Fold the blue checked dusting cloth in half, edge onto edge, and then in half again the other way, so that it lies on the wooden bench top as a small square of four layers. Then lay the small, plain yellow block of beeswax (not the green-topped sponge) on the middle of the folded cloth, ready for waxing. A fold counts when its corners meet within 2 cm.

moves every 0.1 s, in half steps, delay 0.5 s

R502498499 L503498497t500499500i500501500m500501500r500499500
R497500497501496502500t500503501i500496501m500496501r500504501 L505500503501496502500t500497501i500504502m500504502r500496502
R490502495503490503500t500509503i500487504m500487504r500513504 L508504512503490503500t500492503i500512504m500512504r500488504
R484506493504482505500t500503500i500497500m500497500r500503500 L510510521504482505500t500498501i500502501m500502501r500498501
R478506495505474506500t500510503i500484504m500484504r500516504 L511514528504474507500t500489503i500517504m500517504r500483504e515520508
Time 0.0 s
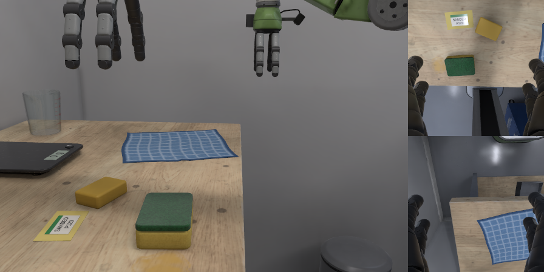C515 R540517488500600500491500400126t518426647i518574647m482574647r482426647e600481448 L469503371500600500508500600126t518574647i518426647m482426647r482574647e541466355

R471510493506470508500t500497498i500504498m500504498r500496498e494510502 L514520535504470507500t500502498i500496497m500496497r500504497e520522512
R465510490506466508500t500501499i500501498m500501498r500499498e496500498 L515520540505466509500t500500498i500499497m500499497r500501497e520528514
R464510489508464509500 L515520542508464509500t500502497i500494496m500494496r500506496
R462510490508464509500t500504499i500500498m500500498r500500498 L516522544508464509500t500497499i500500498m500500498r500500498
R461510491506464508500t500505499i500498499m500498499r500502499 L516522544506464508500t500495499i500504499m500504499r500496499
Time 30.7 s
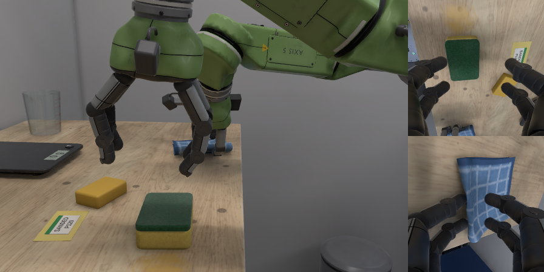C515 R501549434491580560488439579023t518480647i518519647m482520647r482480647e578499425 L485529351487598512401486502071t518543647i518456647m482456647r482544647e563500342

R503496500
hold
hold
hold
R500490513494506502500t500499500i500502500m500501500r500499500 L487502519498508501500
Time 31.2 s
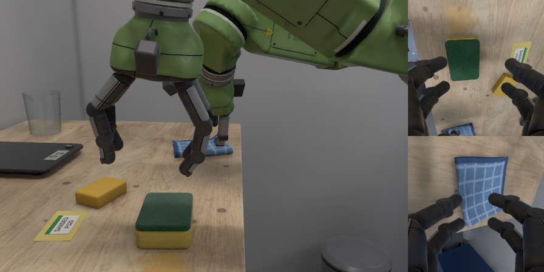C515 R502542429491580560488439579032t518476647i518524647m482524647r482476647e578496423 L485529351487598512401486502071t518543647i518456647m482456647r482544647e563500342

R500482524487512506500t500498500m500502500r500498500 L471508540495516504500
R498474541479518510500t500496500i500504500m500504500r500496500 L453514562491522505500
R499468551474522512500t500498500i500502500m500502500r500498500 L443518578490528506500
R499466554472524513500t500496500i500505500m500505500r500495500 L437522586490532503500
R499468554474526512500t500499500i500502500m500502500r500498500 L437526586489530499500
R497472555474526512500t500495500i500505500m500505500r500494500 L445524574489526496500
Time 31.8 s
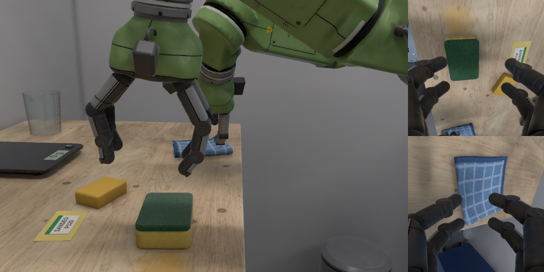C515 R502541431492581558491442581033t518475647i518524647m482524647r482476647e578496425 L482530353487598512401486506071t518544647i518456647m482456647r482544647e560499344

R496474556474526512500t500498500i500501500m500502500r500498500 L456520556492522497500
R499480554474526509500t500494500i500506500m500506500r500494500 L470514539493516498500
R500484552473526505500t500499500i500502500m500502500r500499500 L482510528497510500500
R500488552473528505500t500494500i500507500m500506500r500494500 L493504514498506501500
R499492554473528505500t500498500i500502500m500502500r500498500
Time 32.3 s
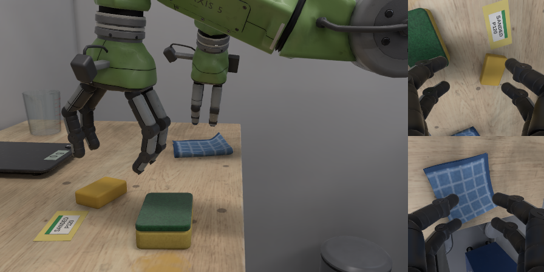C515 R501533443493592539515462592042t518471647i518529647m482529647r482471647e579495434 L467536373489599505406488532071t518544647i518456647m482456647r482544647e545491355

R499496554471528503500t500493500i500507500m500507500r500493500
R497496555473528502500t500498500i500502500m500502500r500498500 L502498499
R497498555473528502500t500494500i500507500m500507500r500493500
R500502555473528505500t500498500i500502500m500502500r500498500
R501504554473528505500t500493500i500507500m500507500r500493500
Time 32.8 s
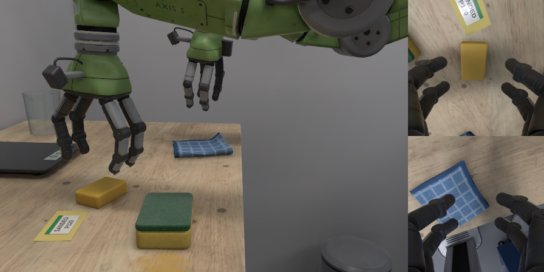C515 R499530457493598516539488591053t518465647i518535647m482534647r482466647e577494443 L460540381493600502410493543071t518544647i518456647m482456647r482544647e539485359

R502506551473528502500t500498500i500502500m500502500r500498500
R502510551473528499500t500493500i500507500m500507500r500493500
R500512555475528498500t500498500i500503500m500503500r500497500
R499516554476530497500t500493500i500507500m500507500r500493500
R497518552476530497500t500498500i500503500m500503500r500497500
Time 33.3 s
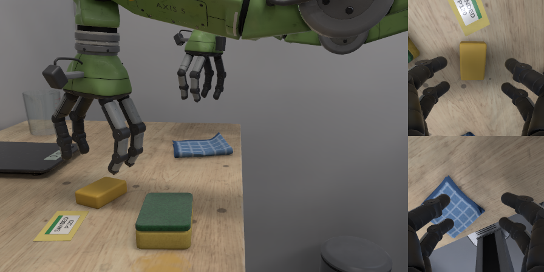C515 R498530471491599493561511578065t518459647i518540647m482540647r482460647e573494453 L460540381492600502410492543071t518544647i518456647m482456647r482544647e539485359

R499522551475530495500t500494500i500507500m500507500r500493500
R500522550476528494500t500498500i500503500m500503500r500497500
R502518543480526496500t500494500i500506500m500506500r500494500
R501514536485522497500t500498499i500502499m500502499r500498499
R502510524489516499500t500496499i500504499m500504499r500496499
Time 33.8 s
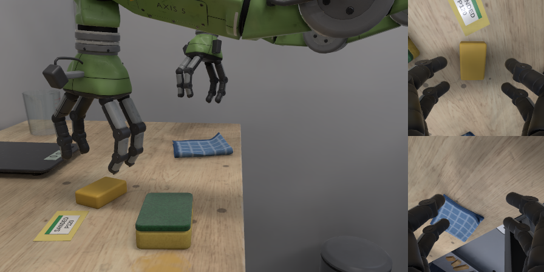C515 R498534484489595471580526555079t518452647i518547647m482547647r482453647e569493466 L460540381492600502410492543071t518544647i518456647m482456647r482544647e539485359

R503506516492510499500i500502500
R504502507497506500500t500498500i500502500r500498500
hold
hold
hold
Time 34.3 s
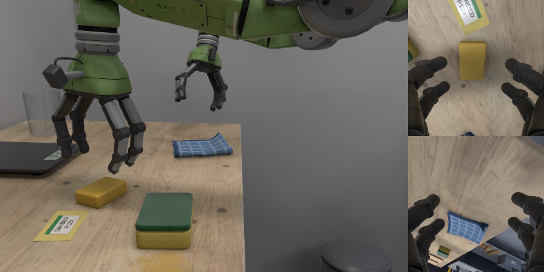C515 R497539495485589457590530531090t518447647i518553647m482553647r482447647e567492474 L460540381492600502410492543071t518544647i518456647m482456647r482544647e539485359

hold
hold
R502498496 L503498497
hold
R502496496 L503498495
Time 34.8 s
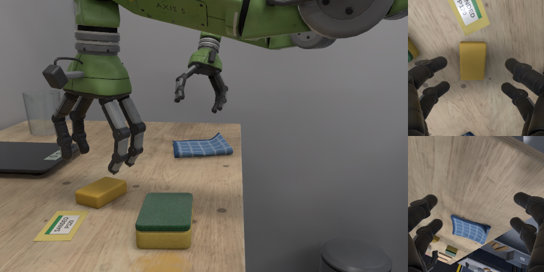C515 R497540498483588455592531526095t518444647i518555646m482555646r482445646e567491477 L460540381492600502410492543071t518544647i518456647m482456647r482544647e539485359

R503496497
L503498497
hold
R505496490502500499500t500503500i500498500m500498500r500502500
R506496476506502498500t500507501i500492501m500492501r500508501
R510498460512504495500t500504500i500497500m500497500r500503500
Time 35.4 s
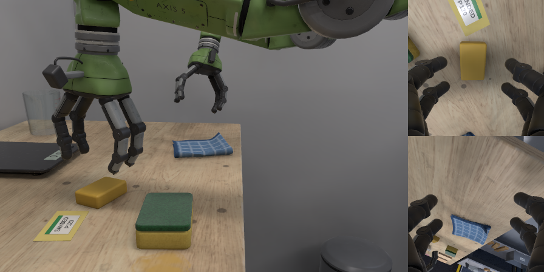C515 R497540497483588455592531526095t518444647i518555646m482555646r482445646e567491476 L460540381492600502410492543071t518544647i518456647m482456647r482544647e540485359

R515500447516506491500t500507500i500495500m500495500r500505500
R517498440519506489500t500508500i500492500m500492500r500508500
R519498436519506489500t500508500i500488500m500488500r500512500
R518498435519506489500t500507500i500488500m500488500r500512500
R518498435519506489500t500506500i500488500m500488500r500512500
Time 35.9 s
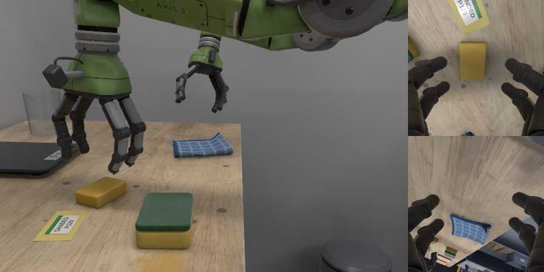C515 R498540493484590459593528525085t518449647i518551647m482550647r482449647e569494472 L460540381492600502410492543071t518544647i518456647m482456647r482544647e539485359

R518498432519508489500t500505500i500488500m500488500r500512500
R517502425521508490500t500508500i500488500m500488500r500512500
R516506420522508489500t500512500i500488500m500488500r500512500
R516508418522508489500t500512500i500487500m500488500r500512500
R514514427519508492500t500513500i500487500m500488500r500512500
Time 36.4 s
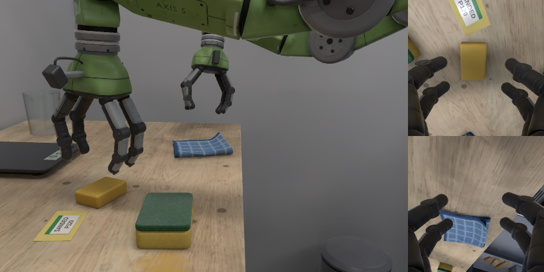C515 R502540478491597477596515523062t518460647i518538647m482538647r482462647e575499459 L460540381492600502410492543071t518544647i518456647m482456647r482544647e539485359

R510522447513506494500t500513500i500488500m500488500r500513500
R508530469t500513500i500494500m500494500r500506500
R507532489502502499500t500506500i500494500m500494500r500506500
R507530499t500506500
R507526502t500503499i500494498m500494498r500507498
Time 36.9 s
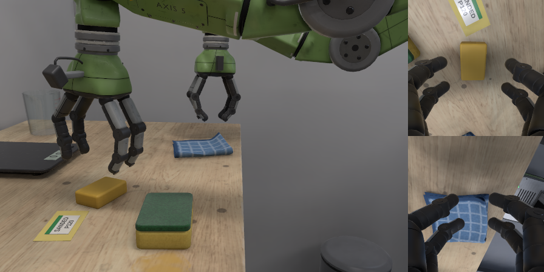C515 R507542459498600497598502517029t518475647i518520647m482521647r482479647e580503446 L460540380492600502410492543071t518544647i518456647m482456647r482544647e539485359

R508520501t500503500i500499500m500498500r500502500
R508518501
R507516499
R507512499i500501500r500499500
R504506499
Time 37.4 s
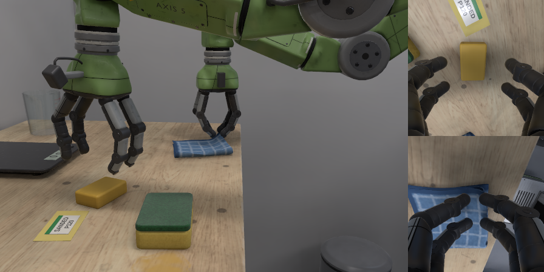C515 R508550455500600500599500516007t518488647i518511647m482511647r482489647e582506444 L460540381492600502410492543071t518544647i518456647m482456647r482544647e539485359

hold
hold
R503492497 L500518497498500494500
R503478500t500499499i500502500m500502499r500499500 L500536497498500488500
R501460504 L502550499498500488500t500496500i500506500m500506500r500494500
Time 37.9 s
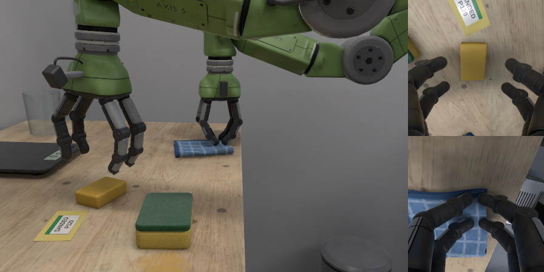C515 R509553456500600500599500516005t518489647i518510646m482510647r482489647e584508444 L460540380492600502410492543071t518544647i518456647m482456647r482544647e539485359

R499446511497500500500t500498500i500503500m500503500r500498500 L502550499498500494500t500498500i500502500m500502500r500498500
R495450534490498503500t500494500i500506500m500506500r500493500 L504542499t500495499i500506499m500506499r500494499
R488462560481496508500t500497500i500503500m500503500r500496500 L504528499500500500500t500498500i500502500m500502500r500498500
R484478580475494511500t500492500i500508500m500508500r500492500 L504512499t500493500i500507500m500507500r500493500
R479486589474494512500t500498500i500503500m500503500r500497500 L503502500t500488500i500511500m500511500r500489500
R477494593472496511500t500493500i500508500m500508500r500493500 Lt500488500i500512500m500512500r500488500
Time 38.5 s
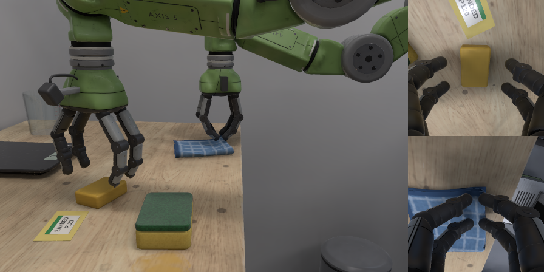C515 R509548456500600500599500516008t518488646i518512646m482512646r482489647e582505444 L460548380499600500410499543068t518542647i518458647m482458647r482542647e535481360

R477492593474496512500t500498500i500503500m500503500r500497500 Lt500498500i500503500m500503500r500497500
R479492581476496512500t500492500i500508500m500508500r500492500 Lt500494499i500510498m500510498r500490498
R482492568478496511500t500497500i500503500m500503500r500497500 Lt500489497i500517495m500516495r500484495
R486494554484498509500t500493500i500507500m500507500r500492500 Lt500485496i500521494m500521494r500479494
R490494540490498506500t500490500i500511500m500511500r500489500
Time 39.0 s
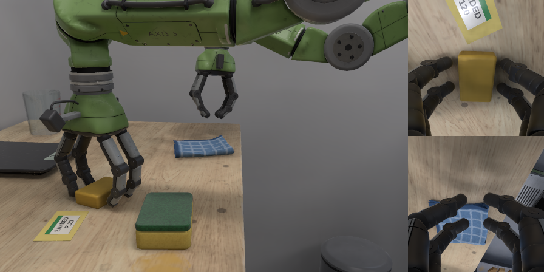C515 R504541474493598480598511519022t518481646i518519646m482519646r482481647e575500457 L460553380500600500410500543049t518532646i518467647m482467647r482533647e534481360

R496496520495500504500t500488500i500513500m500513500r500487500
Rt500491500
hold
Ri500502500
hold
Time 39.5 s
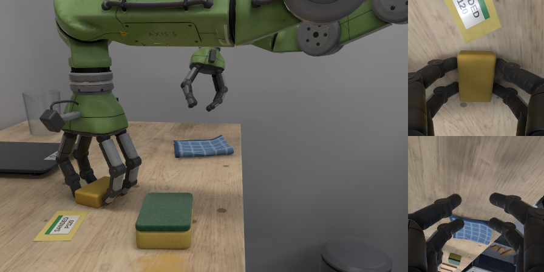C515 R498540492486591460596523518037t518473646i518526647m482526646r482473647e569494472 L460553381500600500410500543040t518528646i518472646m482472646r482528646e535481360

hold
L504480502
L507458505500498500500
L513436512500496500500
L521424522500492500500
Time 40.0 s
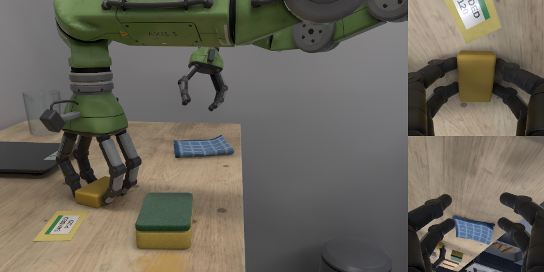C515 R498539494485590459595524518059t518462646i518538646m482538646r482462647e568493473 L460553380500600500410500543039t518528646i518472646m482472646r482528646e535481360

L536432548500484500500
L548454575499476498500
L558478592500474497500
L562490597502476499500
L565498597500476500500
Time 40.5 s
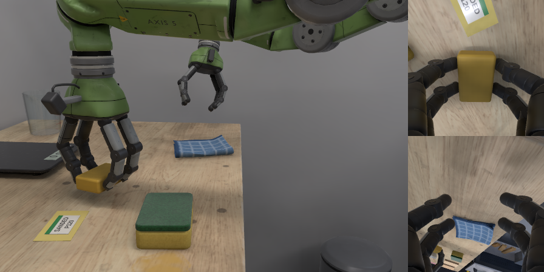C515 R498539494485590459595524518059t518462646i518538646m482538646r482462647e568493473 L461544383499600500409500541039t518528646i518472646m482472646r482528646e537482361

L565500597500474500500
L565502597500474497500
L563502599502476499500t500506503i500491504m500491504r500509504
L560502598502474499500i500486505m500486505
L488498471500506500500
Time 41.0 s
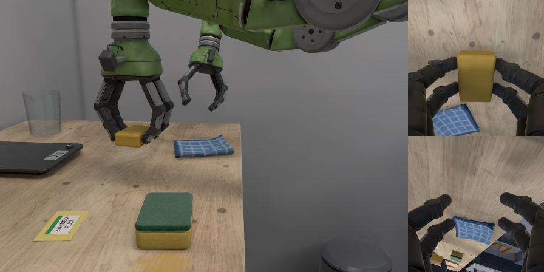C515 R498539494485590459595524518059t518462646i518538646m482538646r482462647e568493473 L474536404499600500402499521039t518528646i518472646m482472646r482528646e544484372

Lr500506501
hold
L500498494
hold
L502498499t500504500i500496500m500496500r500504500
